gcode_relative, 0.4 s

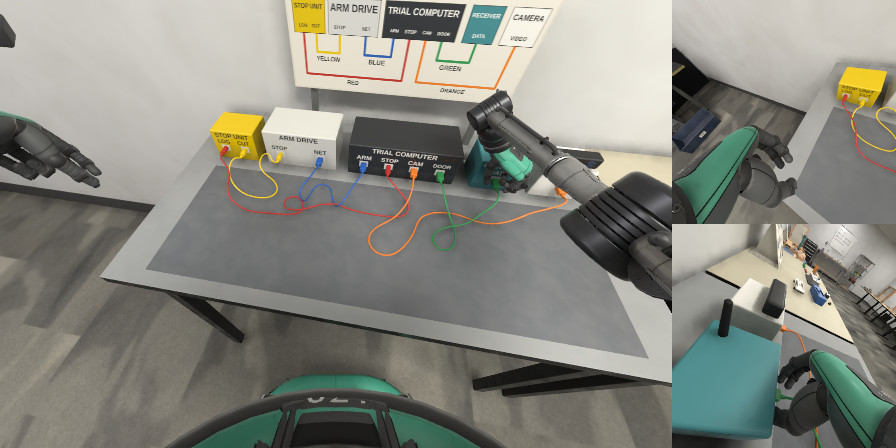R 597 -422 51, 10 -5 -99, -44 -90 0, 32, tips 15 23 125, 24 71 125, 6 70 125, -10 41 65, -22 40 59. L 424 400 239, 3 -32 -95, -69 -69 21, 20, tips 15 -29 124, 24 -64 126, 6 -64 125, -10 -40 66, -21 -39 60. Base. Head 0 49. Camera 114 0 527, 59 0 -80, 0 -100 0

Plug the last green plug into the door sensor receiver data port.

T1 G91 G1 X-7.8 Y1.8 Z17.8 A0.0 B0.0 C0.0 S32.0
T2 G91 G1 X0.0 Y0.0 Z0.0 A0.0 B0.0 C0.0 S20.3
